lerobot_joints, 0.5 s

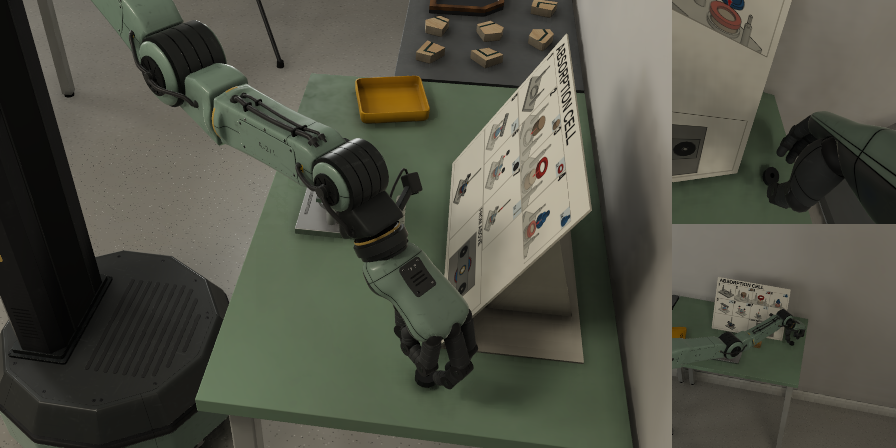R joints 38 59 37 1 -59 -1, 753 -492 53, 0 0 -100, 80 -59 0, 43, tips 20 25 149, 31 87 150, 8 87 150, -13 49 80. Torso joints 568. Camera 762 -1165 851, -14 74 -66, 98 18 -1
{"j1.pos": 37.6, "j2.pos": 58.8, "j3.pos": 37.0, "j4.pos": 0.8, "j5.pos": -58.8, "j6.pos": -1.4, "grip.pos": 37, "thumb_x.pos": 19.9, "thumb_y.pos": 24.8, "thumb_z.pos": 148.7, "index_x.pos": 30.7, "index_y.pos": 87.0, "index_z.pos": 150.1, "middle_x.pos": 8.2, "middle_y.pos": 86.7, "middle_z.pos": 149.7, "ring_x.pos": -13.3, "ring_y.pos": 48.6, "ring_z.pos": 80.0, "t1.pos": 568.3}

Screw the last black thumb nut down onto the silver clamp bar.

{"j1.pos": 37.7, "j2.pos": 58.9, "j3.pos": 37.5, "j4.pos": 0.8, "j5.pos": -59.4, "j6.pos": -1.4, "grip.pos": 37, "thumb_x.pos": 19.7, "thumb_y.pos": 24.7, "thumb_z.pos": 148.7, "index_x.pos": 30.7, "index_y.pos": 87.4, "index_z.pos": 150.0, "middle_x.pos": 8.2, "middle_y.pos": 86.6, "middle_z.pos": 149.6, "ring_x.pos": -13.3, "ring_y.pos": 48.6, "ring_z.pos": 80.1, "t1.pos": 560.9}
